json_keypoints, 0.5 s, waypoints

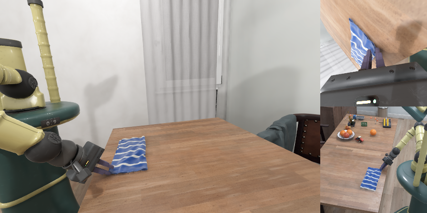R 418 113 22, 5 70 -71, -5 -71 -71, 12. Camera 847 -145 339, -57 80 -21, 82 57 -5
{"arm": {"points": [412.0, 28.0, 106.9, 418.4, 123.8, 33.2, 416.9, 101.3, 10.7]}}

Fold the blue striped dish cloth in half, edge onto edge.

{"arm": {"points": [410.9, 26.7, 114.4, 417.5, 123.9, 42.1, 415.7, 98.8, 16.9]}}
